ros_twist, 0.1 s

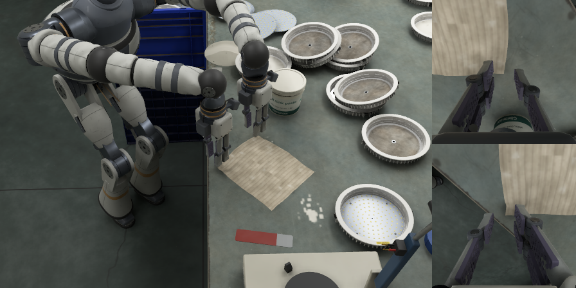R 585 -76 800, 3 0 -100, 100 0 3, 30. L 584 78 800, 3 0 -100, -100 0 -3, 30. Camera 1235 -724 1761, -50 50 -71, 72 70 -2

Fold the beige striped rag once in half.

right_twist: {linear: {x: 0.004, y: 0.007, z: -0.029}, angular: {x: 0.00, y: 0.00, z: -0.04}}
right_gripper: {position: 0.030}
left_twist: {linear: {x: 0.010, y: 0.001, z: -0.029}, angular: {x: 0.00, y: 0.00, z: 0.00}}
left_gripper: {position: 0.030}
